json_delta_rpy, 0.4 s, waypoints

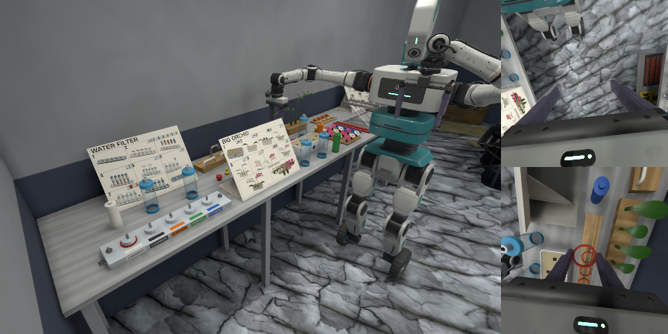R 422 -532 990, 0 0 -100, 0 -100 0, 58. L 406 170 1186, 0 0 -100, 0 100 0, 128. Base. Camera 1499 478 1516, -57 -67 -48, -75 66 -2

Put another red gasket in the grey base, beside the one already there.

{"right": {"position": {"x": 7.5, "y": 145.8, "z": 50.8}, "rotation": {"roll": 0.1, "pitch": 0.4, "yaw": 0.0}, "grip": 0.43}, "left": {"position": {"x": 0.0, "y": 0.1, "z": 0.0}}, "base": {"forward": 0.1, "left": 0.0, "turn_left": 0.0}}
